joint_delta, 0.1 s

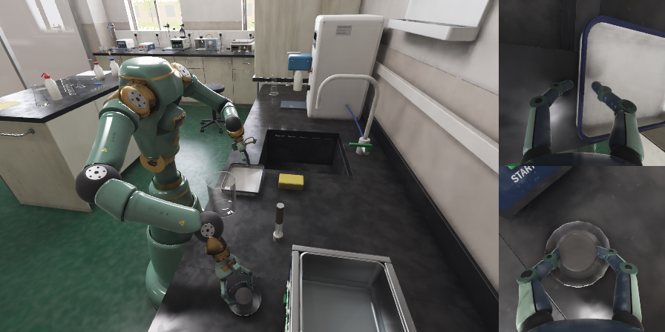R joints 37 72 -51 81 41 -47 154, 432 -494 845, 49 -40 -78, -63 -78 0, 32, tips 0 -26 96, 0 17 96. L joints 44 41 -68 124 -145 76 -14, 350 50 842, 37 -26 -89, 0 -96 28, 19, tips 0 16 97, 0 -15 97. Torso joints 380. Camera 504 -771 1378, -15 82 -55, 99 17 -1

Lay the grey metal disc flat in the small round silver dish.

R500501500501500500500486t500534483i500460467 L493499496491491489497499t500500500i500500500
